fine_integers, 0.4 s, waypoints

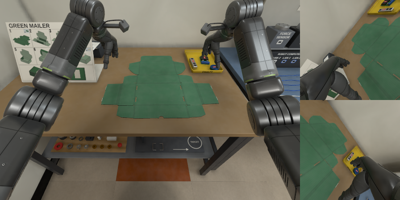R 709 -273 952, -4 -18 -98, 98 19 -7, 96, tips 15 -12 123, 21 106 124, 4 106 125, -13 107 122, -28 104 102. L 698 174 954, -9 14 -99, -98 15 11, 96, tips 15 12 123, 21 -106 124, 4 -106 125, -13 -107 122, -28 -104 102. Base. Head 0 37. Camera 166 0 1262, 69 0 -73, 0 -100 0
70931,-27259,95212,19321,23530,-2559,9600,1501,-1204,12307,2110,10572,12421,397,10628,12528,-1253,10679,12159,-2816,10443,10218,69777,17394,95365,-20154,23694,2510,9600,1504,1199,12309,2111,-10566,12424,400,-10620,12530,-1255,-10691,12154,-2816,-10437,10222,0,0,0,12,6448

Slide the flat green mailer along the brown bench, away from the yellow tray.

70270,-27181,86024,19925,23827,-2507,9600,1493,-1192,12310,2112,10562,12425,393,10616,12531,-1256,10666,12164,-2816,10434,10224,69767,17412,85978,-20157,23697,2516,9600,1502,1197,12309,2112,-10564,12424,400,-10618,12530,-1257,-10691,12154,-2816,-10435,10223,3,0,0,16,6453
